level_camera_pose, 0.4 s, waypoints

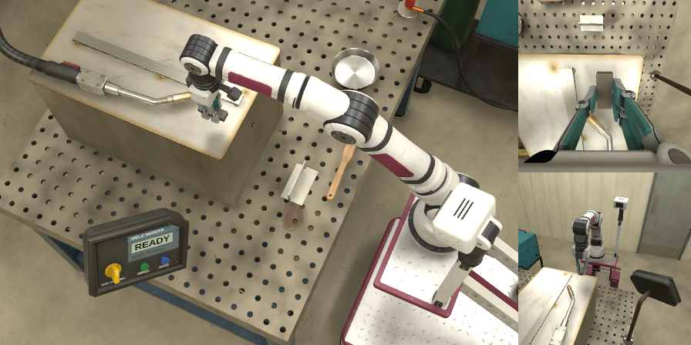R -205 1540 849, 0 100 0, -43 0 -90, 23. Camera 1976, -5 91 40, 100 6 0
R449885462500600500457500410023

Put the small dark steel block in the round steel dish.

R479886481500600500481500402000
